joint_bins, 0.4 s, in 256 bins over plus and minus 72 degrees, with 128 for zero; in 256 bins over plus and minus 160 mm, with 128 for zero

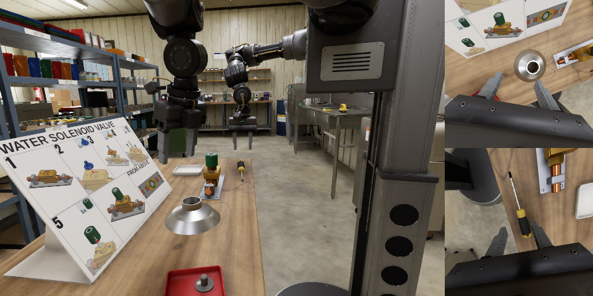R joints 89 20 -116 128 -69 -17 91, 364 -162 115, 0 0 -100, 97 23 0, 50. L joints 106 52 -123 139 -62 -20 149, 405 300 202, 24 -9 -97, -37 -93 0, 68. Torso joints 803. Camera 138 759 336, 31 -92 -23, -95 -32 -3

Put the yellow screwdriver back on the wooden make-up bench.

done
